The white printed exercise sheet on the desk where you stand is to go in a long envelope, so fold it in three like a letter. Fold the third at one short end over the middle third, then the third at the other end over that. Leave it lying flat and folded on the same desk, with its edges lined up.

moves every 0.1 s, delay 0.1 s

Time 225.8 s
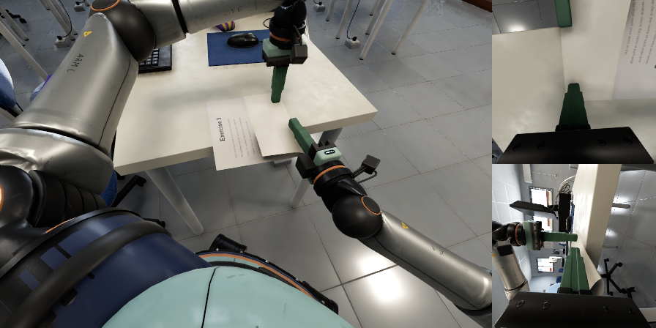C556 R526584331473509596503600491000e601595237 L519589359500600500404500473000e453540336

R481503464502501501500
R486503474
R494502489
hold
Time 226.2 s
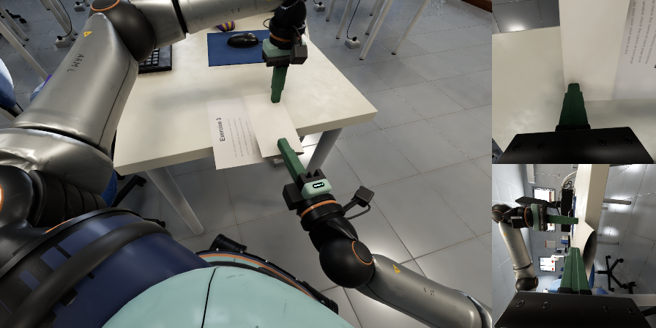C556 R518585318474507596502600493000e597602233 L519589359500600500404500473000e452540336

hold
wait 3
R500502501
Re501499501
hold
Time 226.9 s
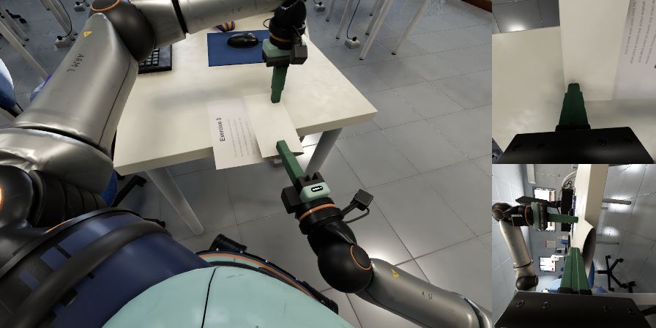C556 R518586318474507596502600493000e597602233 L519589359500600500404500473000e452540336

hold
R505499490503500501536
R511499481505500501500
R520504483504500501500
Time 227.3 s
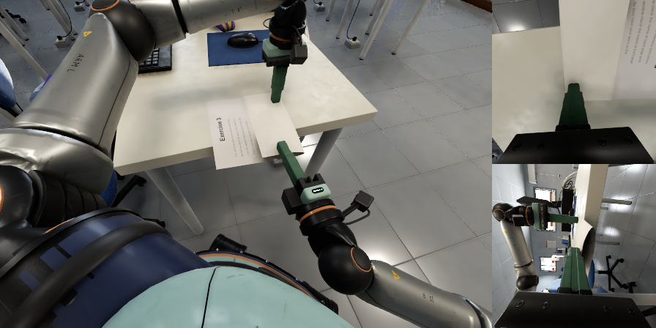C556 R520585315473504596501600496007e599602227 L519589359500600500404500473000e452540336

R527509491503500501500
R528511498
R524511502
R515507503e510491489
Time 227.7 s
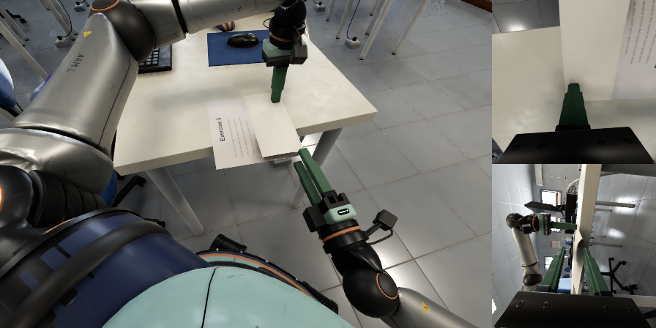C556 R531589311473500596500600500036e607598214 L519589359500600500404500473000e452540336

hold
hold
hold
hold
R500500500
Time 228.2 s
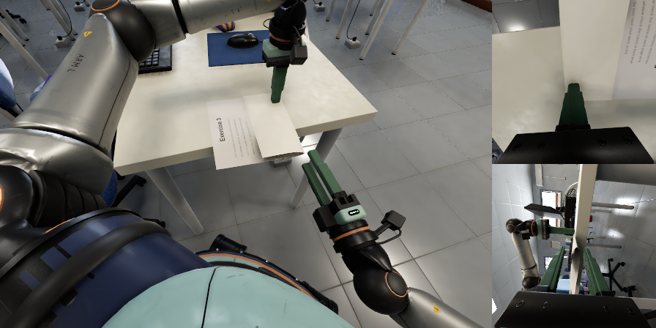C556 R533590312473500596500600500036e608597214 L519589359500600500404500473000e452540336

R498500506
R495500517
R493501527
R491501533
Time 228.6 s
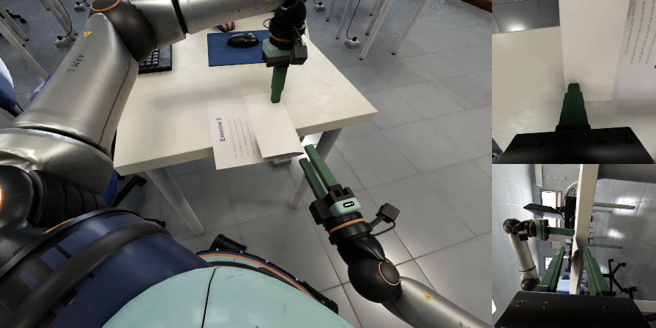C556 R531590318474500596500600500036e605598220 L519589359500600500404500473000e452540336

R491501532500499500500
R492501529
R495500521
R497500509
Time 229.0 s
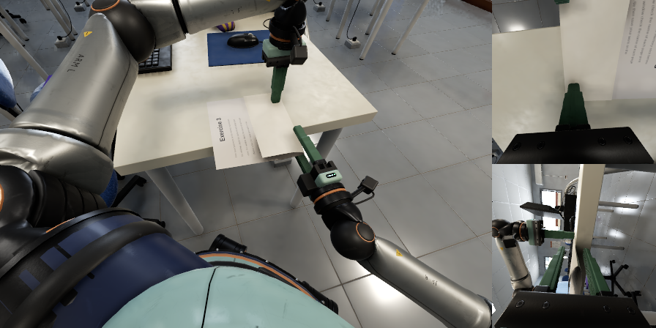C556 R528590331473500596500600500036e601599231 L519589359500600500404500473000e452540336

hold
hold
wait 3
R501500500
hold
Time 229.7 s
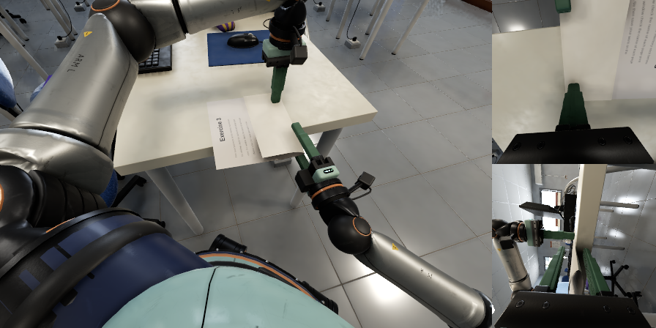C556 R528590331473500596500600500036e601599231 L519589359500600500404500473000e452540336

R500500500
hold
hold
R500501500500500500464
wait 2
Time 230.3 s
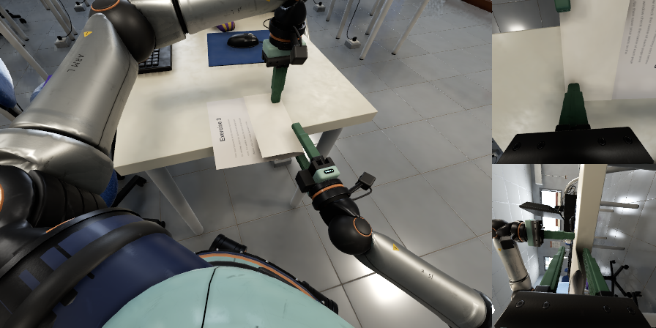C556 R528590331473500596500600500026e601599231 L519589359500600500404500473000e452540336

R500500501
hold
hold
hold
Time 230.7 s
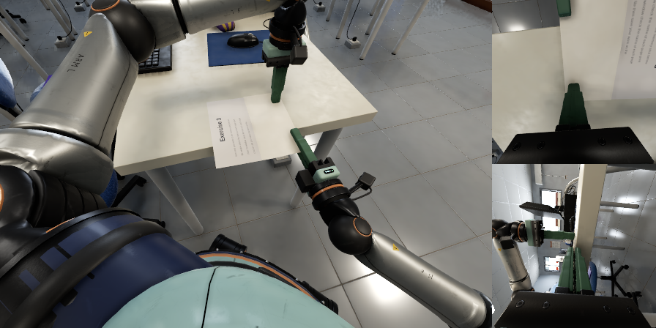C556 R528590331473500596500600500002e601599231 L519589359500600500404500473000e452540336

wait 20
R500501500500500500534
hold
hold
R500500501
